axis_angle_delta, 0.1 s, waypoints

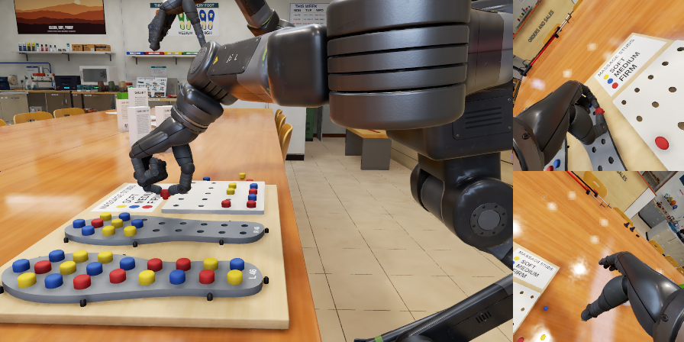R 582 -118 323, 0 0 -100, 100 0 0, 96, tips 15 -12 123, 21 106 124, 4 106 125, -13 107 122, -28 104 102. L 533 196 51, 0 0 -100, -98 18 0, 5, tips 18 -33 106, 18 -60 108, 7 -45 63, -10 -43 57, -22 -42 51. Camera 345 770 230, 6 -97 -22, -100 -6 1

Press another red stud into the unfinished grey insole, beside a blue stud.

right position: 0.0 0.0 0.0; rotation: -0.05 -1.00 0.08 0.1
left position: 1.9 1.8 -0.1; rotation: -0.01 0.00 -1.00 15.1; gripper: 0.0; thumb: 0.0 -0.5 -0.3; index: 0.1 0.8 -0.4; middle: 0.0 0.0 0.0; ring: 0.0 0.0 -0.1; little: 0.1 0.0 0.0
